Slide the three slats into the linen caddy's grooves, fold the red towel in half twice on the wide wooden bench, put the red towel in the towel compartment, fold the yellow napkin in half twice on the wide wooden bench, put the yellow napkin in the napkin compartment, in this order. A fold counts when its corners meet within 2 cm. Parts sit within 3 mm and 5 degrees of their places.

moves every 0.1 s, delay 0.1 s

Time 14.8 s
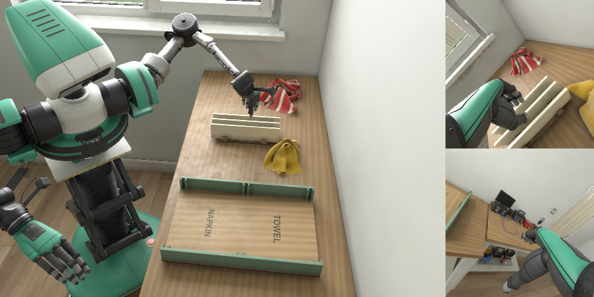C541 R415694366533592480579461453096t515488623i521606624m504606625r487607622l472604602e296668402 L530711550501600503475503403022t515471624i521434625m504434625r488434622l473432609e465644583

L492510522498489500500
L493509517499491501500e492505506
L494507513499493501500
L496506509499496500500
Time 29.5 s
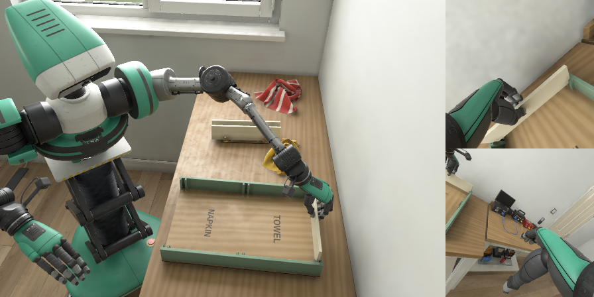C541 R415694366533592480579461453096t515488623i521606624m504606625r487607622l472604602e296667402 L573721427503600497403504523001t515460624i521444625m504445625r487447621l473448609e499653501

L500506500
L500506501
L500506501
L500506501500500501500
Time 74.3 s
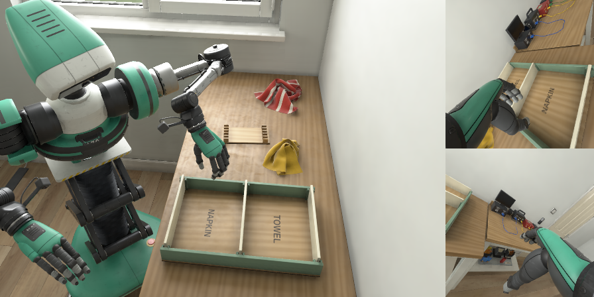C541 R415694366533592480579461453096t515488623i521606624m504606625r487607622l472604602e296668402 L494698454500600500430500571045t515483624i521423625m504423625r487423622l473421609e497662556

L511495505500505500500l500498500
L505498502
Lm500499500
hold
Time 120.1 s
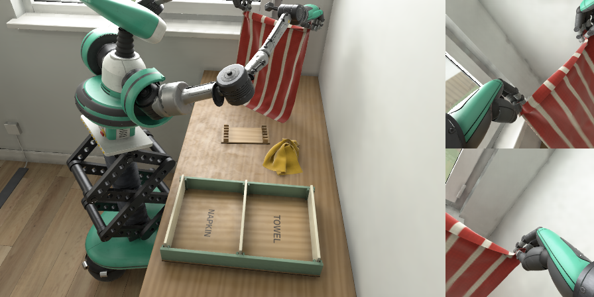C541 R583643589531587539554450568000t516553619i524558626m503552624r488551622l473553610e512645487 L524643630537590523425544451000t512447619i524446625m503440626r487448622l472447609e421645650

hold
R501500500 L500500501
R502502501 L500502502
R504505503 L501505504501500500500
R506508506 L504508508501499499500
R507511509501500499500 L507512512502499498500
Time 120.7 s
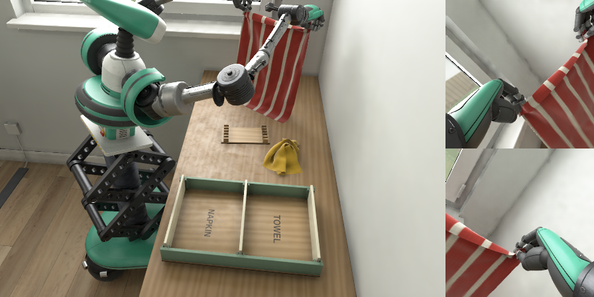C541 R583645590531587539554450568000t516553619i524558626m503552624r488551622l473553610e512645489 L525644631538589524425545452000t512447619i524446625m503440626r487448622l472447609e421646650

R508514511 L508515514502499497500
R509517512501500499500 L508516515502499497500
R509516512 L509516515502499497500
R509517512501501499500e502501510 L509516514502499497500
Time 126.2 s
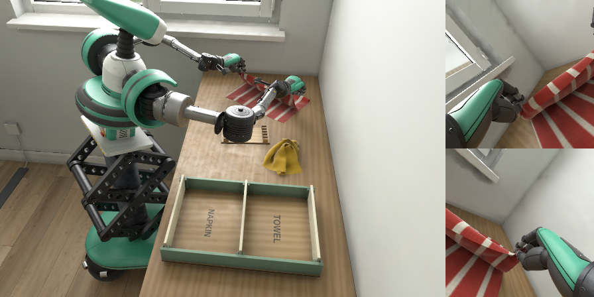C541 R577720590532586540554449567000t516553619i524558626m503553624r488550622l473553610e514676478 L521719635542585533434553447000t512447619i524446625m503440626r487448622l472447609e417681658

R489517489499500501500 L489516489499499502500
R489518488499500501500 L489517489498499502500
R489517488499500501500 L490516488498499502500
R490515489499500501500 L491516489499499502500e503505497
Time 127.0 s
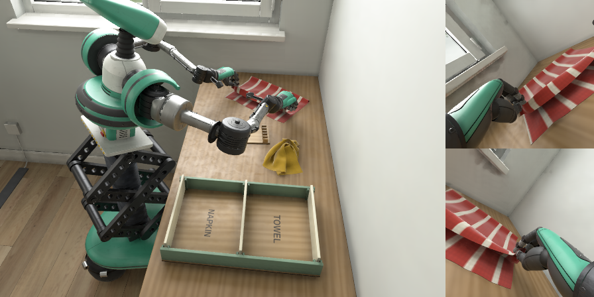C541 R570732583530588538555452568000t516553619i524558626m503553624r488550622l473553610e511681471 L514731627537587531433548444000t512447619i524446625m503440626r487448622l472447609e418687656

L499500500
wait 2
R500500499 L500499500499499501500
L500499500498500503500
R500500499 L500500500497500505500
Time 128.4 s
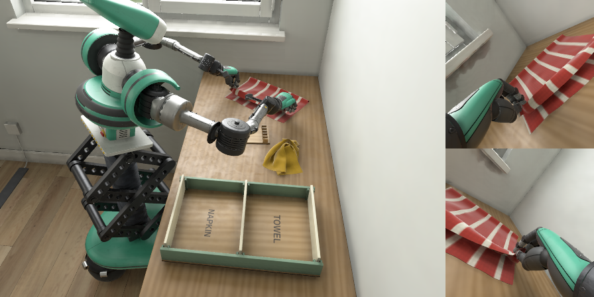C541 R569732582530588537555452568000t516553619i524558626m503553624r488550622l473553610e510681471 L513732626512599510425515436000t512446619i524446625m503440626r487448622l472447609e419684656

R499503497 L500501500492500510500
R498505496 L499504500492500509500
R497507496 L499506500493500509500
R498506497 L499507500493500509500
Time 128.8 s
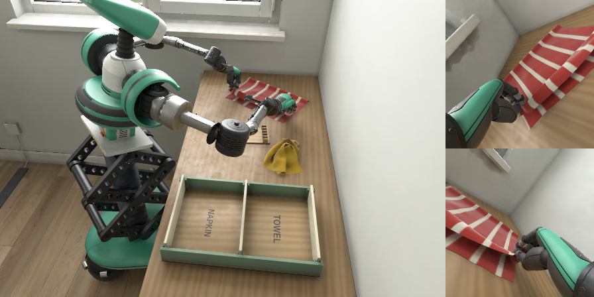C541 R568734581530588537555452569000t516553619i524558626m503553624r488550622l473553610e510682470 L513734625498600497424496435000t512446619i524446625m503440626r487448622l472447609e421684655

R499505498 L499507500494500508500
R499504498 L499506500496500505500
R499502499 L499503500497500503500
L499501500
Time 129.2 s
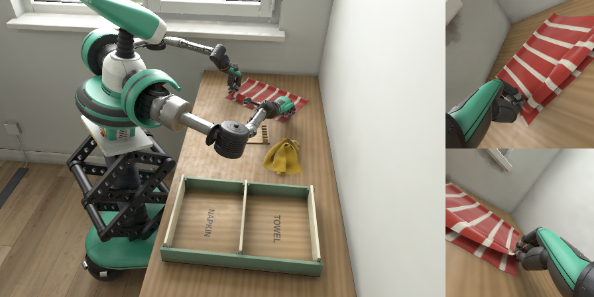C541 R568736580530588537555452568000t516553619i524558626m503553624r488550622l473553610e509683469 L512737624487599488425483436000t512446618i524446625m503440626r487448622l472447609e423685653

R500500500
hold
hold
R500500500499500501500 L500501500
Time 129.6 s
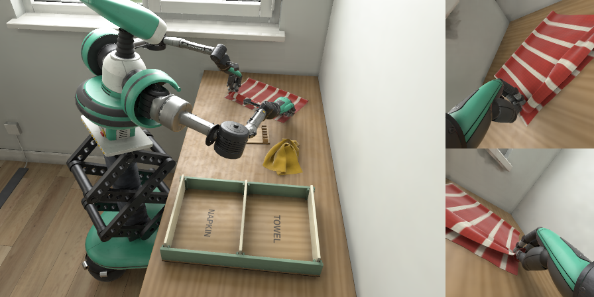C541 R568737580530588537555452569000t516553619i524558626m503553624r488550622l473553609e509683469 L512737624487598488425482437000t512446618i524446625m503440626r487448622l472447609e423685653

R500501501498500501500 L500502500501500500500
R501503501497500502500 L499503500
R501504500497500503500 L499504500501500499500e499498501
R500505500496500503500 L499504501
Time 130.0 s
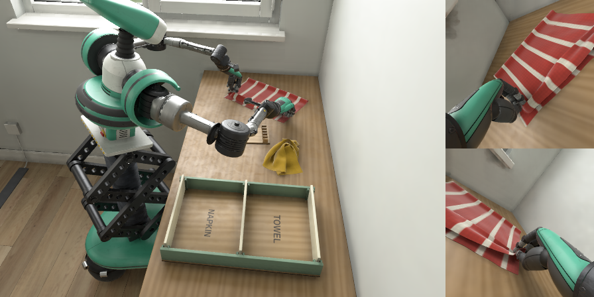C541 R568738580527590534557457570000t516553619i524558626m503553624r488550622l473553610e510682471 L512738624488599489425484436000t512446618i524446625m503440626r487448622l472447609e423685653

R500505500496500503500 L499504501501500499500
R500505500496500503500 L499504500
R500507500496500503500 L500504500501500499500
R501508499496500503500 L500504500
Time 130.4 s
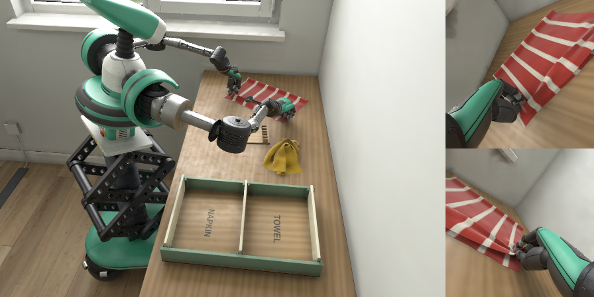C541 R567739580523593530558462572000t516553619i524559626m503552624r488550622l473553610e512680473 L512739624489599490424485436000t512446618i524446625m503440626r487448622l472447609e423685653

R501508499 L500504501
R501508499498501501500 L500503501
hold
hold
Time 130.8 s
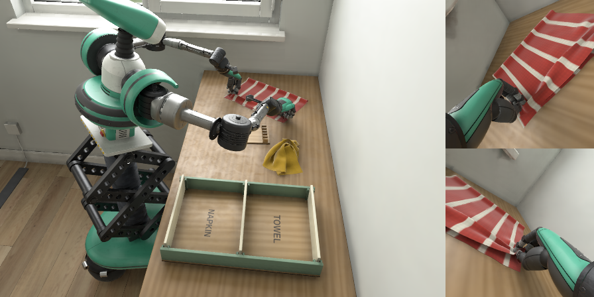C541 R567740580522593528559464573000t516554619i524559626m503552624r488550622l473553610e512679474 L512740624489599490424485436000t512446618i524446625m503440626r487448622l472447609e423686653

R500507499499499501500 L499502500
L498502498500499500500
R501507498499498501500e501496502 L496502496500497500500
R501507498499497500500 L494502494500497500500
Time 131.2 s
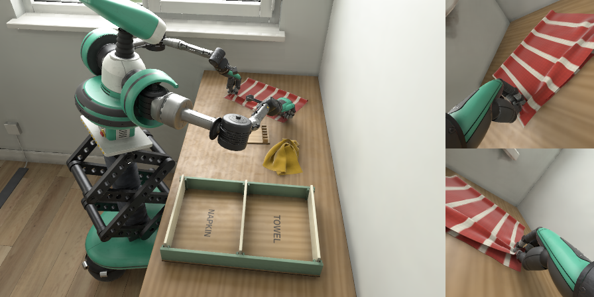C541 R567740580521594528557465574000t516554619i524559626m503552624r488550622l473553610e512678474 L511740623490599490425486435000t512446618i524446625m503440626r487448622l472447609e422686653

R500507499499497500500 L494503493500496501500
R499507499499497501500 L494503493500496501500
R500507499499496501500 L493502492500496501500
R501504500499496500500 L492502492500496500500
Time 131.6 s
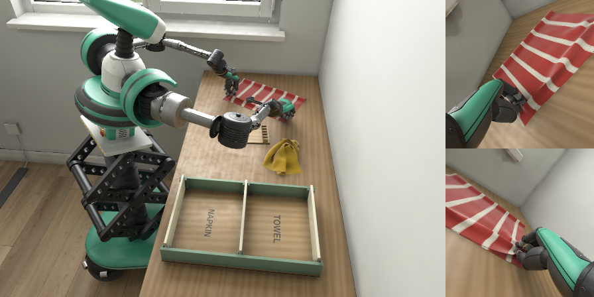C541 R567741580519594529554465577000t516554619i524559626m503553624r488550622l473553610e512677474 L509740620490599490429486431000t512446618i524446625m503440626r487448622l472447609e423686653

R499502500499496500500 L492503492500497500500
R499501500500496500500 L493503493500497501500
L494503494500497501500
R501502500500499500500 L496503496
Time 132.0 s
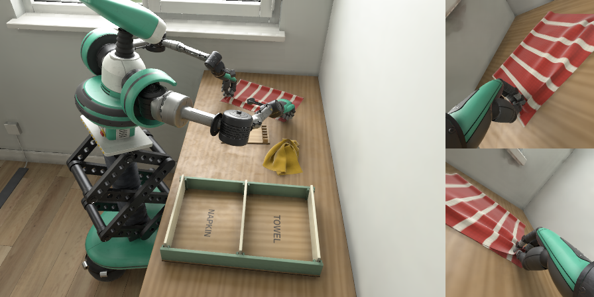C541 R567741580518594529549465580000t516554619i524559626m503553624r488550622l473553610e513675474 L506740617491599489433486427000t512446618i524446625m503440626r487448622l472447609e423687653

hold
hold
L498503500
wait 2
R500502500500499500500 L498503499500499501500
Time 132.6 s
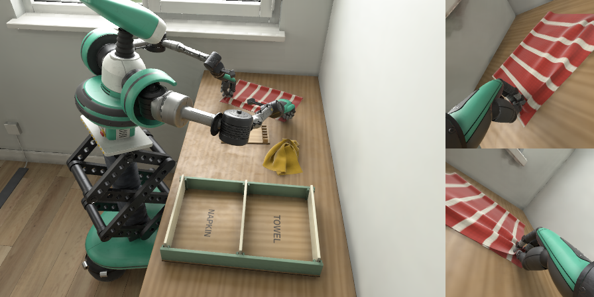C541 R567741580518594530549465580000t516554619i524559626m503553624r488550622l473553610e513675475 L506740617491599489433486427000t512446618i524446625m503440626r487448622l472447609e423687653

R500502500500498500500 L496502497500498501500
R499502499499497501500 L493502493500497500500
R498501498499496501500 L492502490500496500500
R498501498500495500500 L491501489500495501500
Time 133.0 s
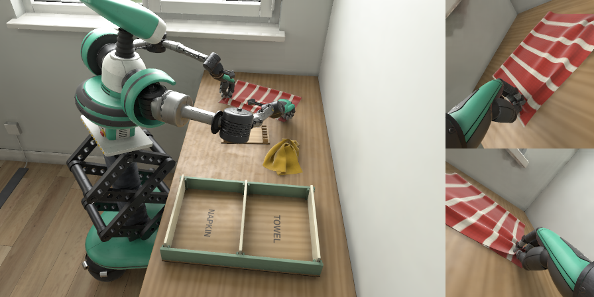C541 R566741580516594530545466583000t516554619i524559626m503553624r488550622l473553610e513672475 L504740614491599489437486424000t512446618i524446625m503440626r487448622l472447609e423687652

R499501498500495500500 L492501489500495501500
R499501498500496500500e501493503 L492501489500496500500
R499501498500496500500 L493501489500496500500e504500498
R499502498499496500500 L492501489500495500500
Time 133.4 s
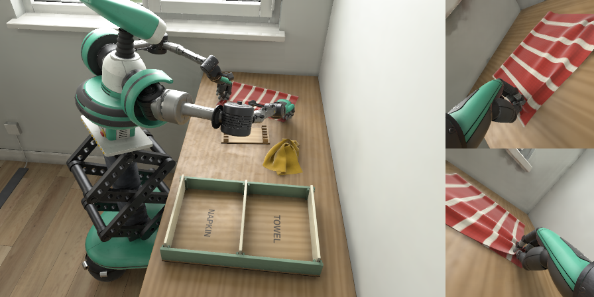C541 R565741579515594531540465585000t516554619i524559626m503553624r488550622l473553610e513669476 L501740610492599489441486420000t512446618i524446625m503440626r487448622l472447609e425688651

R499501498500495500500 L492501488500495501500
R498502498500495500500 L492502487499495501500
R499501497500495500500 L493502487499495500500
R499501498500496501500 L493502488500496500500
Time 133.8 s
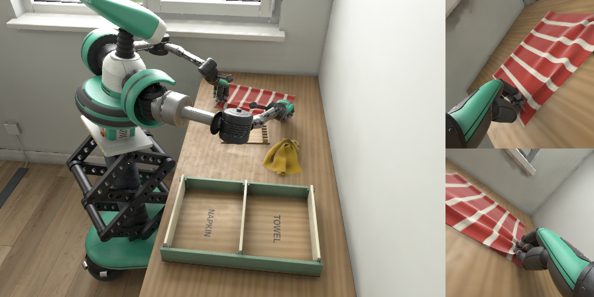C541 R565741578512594532533466588000t516554619i524558626m503553624r488550622l473553610e512674474 L499740604493599487448486416000t512446618i524446625m503440626r487448622l472447609e427689649

R499501499500496501500 L493502488500496501500
R500501499500495500500 L493502487500495501500
R500501498500495500500 L494501487500495501500t507477485
R500501498500497500500 L495501490500497500500
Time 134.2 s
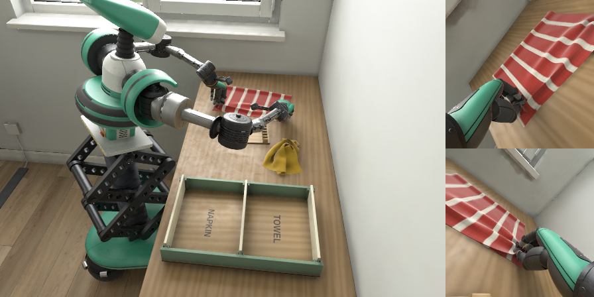C541 R564741578509594533527466590000t516554619i524558626m503553624r488550622l473553610e512678473 L496740598494599487454486412000t512446618i524446625m503440626r487448622l472447609e430691646

R500501498500498500500 L497502494500498500500
L498502497m501514493
hold
hold
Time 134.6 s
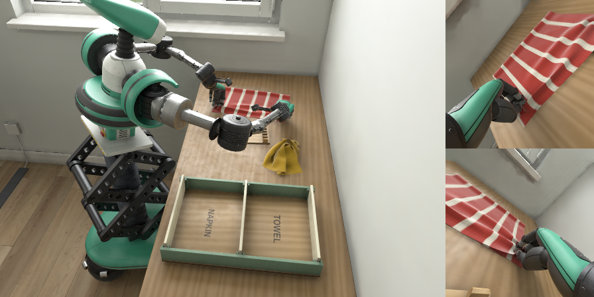C541 R564741578509594533526466590000t516554619i524558626m503553624r488550622l473553610e512678473 L496740598494599487455486412000t512446618i524446625m503440626r487448622l472447609e430691645

hold
R501500499 L498500499e501494501
R500499498t503516490i496481492m501494497r500502500l499501500 L498499498t506485491i496515493m502512495r500499500l500498500
R500498498t500497500i497493497m501502499r500507500l500505500 L498499497t504504501i496504497m502505497r500494500l500494500e502491501
R500498498t499485504i497498499m501504501r500507500 L498498497t503516506i498498500m501503499r500493500l500494500
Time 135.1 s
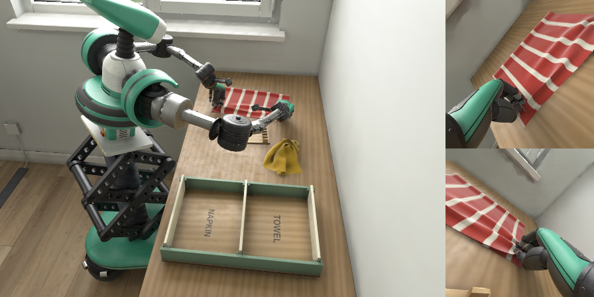C541 R564741577509594533526466590000t516553619i523559626m503553624r488552622l472554609e511678472 L495739597494599487455486412000t512447618i524445625m503439626r487447622l472445609e431689646

R500498498t499476505i498505499m501510501r500511500l500508500 L498498497t503525506i497491501m501496499r500492499l500491500e502493500
R500498498t499479506i498500500m501506502r500504500l500505500 L499498497t505524507i498494501m501501499r500496500l500496500
R499497498t500482503i499507500m501509501r500507500l500509500 L499497497t504521502i498491500m501495499r500492500l500493500
R499499498t500487502i500502500m500503500r500503500l500505500 L499497497t500504501i500498500m500499500r500497501l500498500e502493500
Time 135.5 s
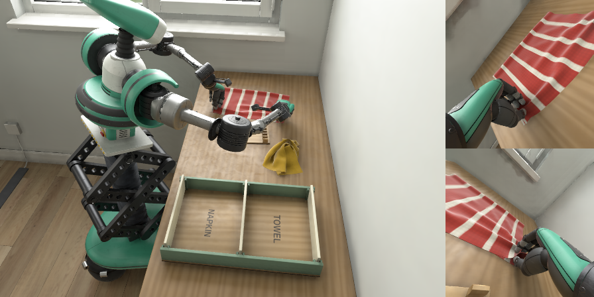C541 R564739576509594533526466590013t515534624i521561626m504562626r488561622l473562610e511678471 L495738596494599487455486412018t516471625i521438626m504438625r487439621l472437609e432687645

R499499498t500483501i500508500m500507500r500508500l500508500 L499498497t499504500i500494500m500494500r500492500l500493500
R499499497t500488500i500501500m499500499r500502500l500502500 L500498497t499499500i501498500m500497500r500497500l500496500
R499498497t500485500i500506500m500505500r500506500l500506500 L500497498500501500500t500505499i500493500m500492500r500492500l500492500e502495500
R499496497t500489500i500502500m500502500r500502500l500503500 L500494499t500500499i500499500m500499500r500499500l500498500
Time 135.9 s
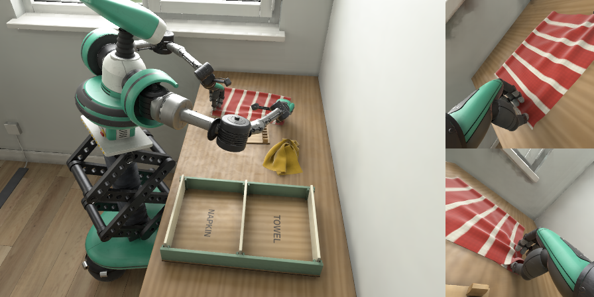C541 R563738576509594533526466590028t515523624i521566625m504566625r488567622l472568610e511677470 L494738595494599487455486412025t515474625i521433625m504434625r487433622l472431609e433684645

R499490497500501500500t500487499i500508500m500508500r500508500l500508500 L500489499502503499500t500505500i500495500m500494500r500494500l500494500e501488501
R499483497499503500500t499488499i500508500m500508500r500508500l500508500 L500484499503505498500t500502500i500498500m500498500r500498500l500498500e502481501
R499477498499505500500t500499500 L499480498503506498500t500505500i500495500m500495500r500495500l500495500
R499476499498507501500t500506501 L499478499503506498500t500502500i500498500m500499500r500499500l500499500e501479501
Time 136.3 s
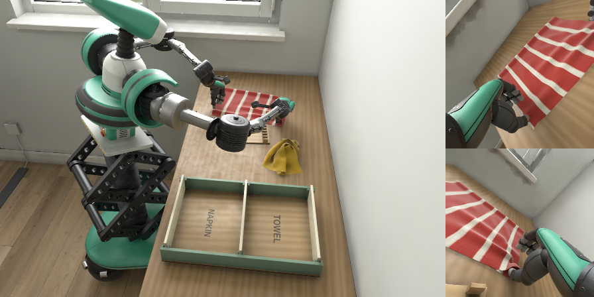C541 R563732574510594532530467589052t515508624i521575625m504576625r488576622l472578610e510674468 L494731594495599491449490415035t515478624i521428626m504428625r487427622l472425609e433678646

R499477501497507501500t500509501 L500478499503505498500t500504500i500496500m500496500r500496500l500496500
R499480500498507501500e499485499 L499481499503505498500t500502500i500498500m500498500r500498500l500498500e500479500
R499486499498505501500 L499486499502504499500t500503500i500498500m500497500r500497500l500497500
R499490500499503500500 L500491500501502500500i500499500
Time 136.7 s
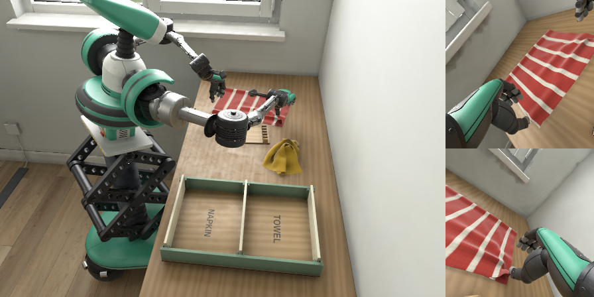C541 R563723574512595528539470587044t515517625i521576625m504576625r488577622l472579610e509668467 L494723594498600496443495418042t515481624i521425626m504425625r487424622l472422609e433670646

L500496500
R500499500
hold
hold
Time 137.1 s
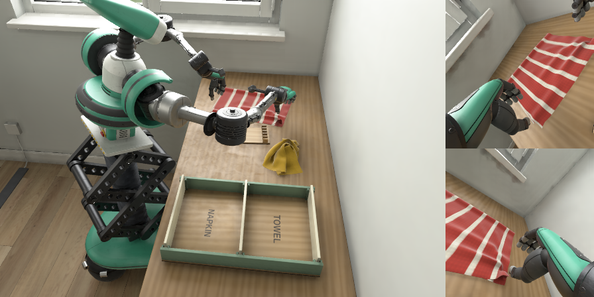C541 R563723574512595527540470587044t515517625i521576625m504576625r488577622l472579610e509668467 L494722594497600496442495419044t515483624i521424626m504424625r487423622l472421609e433669646

R499500499i500499500m500499500l500499500 L499501499501500499500t500499500i500501500m500501500r500501500l500501500
R499501498500499500500t500502500i500498500m500498500r500498500 L499503498501499499500t500497500i500503500m500503500r500503500l500502500
R499503496500498500500t500505500l500498500 L499506496501497499500t500496500m500501500l500504500e504497495
R499505494500497500500t500502500i500498500m500498500r500498500l500499500 L499508495501495499500t501488498i500507499m500503499r500506500l500506500
R499505492500496500500t500504499i500498500r500497500l500497500 L499510494501495499500t500496500i500505500m500504500r500504500l500504500e508499492
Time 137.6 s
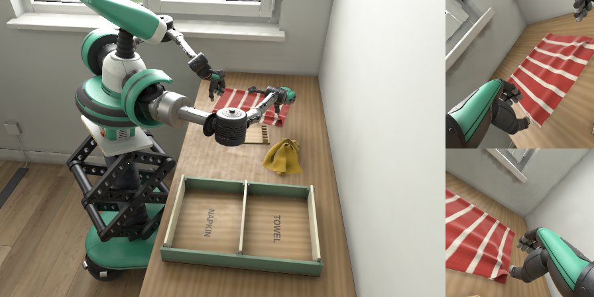C541 R563724572512595527537470588039t515520625i521574625m504574625r488575622l472577610e508668466 L494725593499600497445497416036t515478624i521428625m504426625r487427622l472425609e435669644

R498507492500496500500t501512497i500493499m500496499r500495500l500495500 L498513494501494500500t500497500i500505500m500505500r500505500l500505500
R498508493500496500500t500503500i500496500m500496500r500496500l500497500 L499513494502494499500t499500501i500504500r500505500l500505500
R499507493500496500500t500506499i500497499m500497499r500497500l500497500 L500512494502495499500t500498500i500504500m500504500r500505500l500505500
R499509494t499496501i500500501m500499500 L499513495501496499500t500497500m500505500
